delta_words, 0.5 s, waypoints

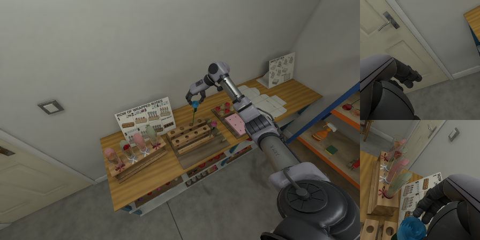R 89 567 574, -2 100 0, -100 -2 -8, 38, tips 15 19 124, 23 73 126, 5 72 125, -12 41 59, -27 39 54. L -475 691 -131, 0 100 0, 74 0 -67, 96, tips 15 12 123, 26 -105 124, 5 -106 125, -16 -106 122, -40 -102 103. Base. Head -48 52. Camera 1024, 0 79 61, 100 0 0

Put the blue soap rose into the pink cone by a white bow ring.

R left 169 up 93 near 58 tipaway 1 ccw 3 close 15t501506499i500496499m500498499r500500500l500500500 L right 0 tipaway 0 B500500500
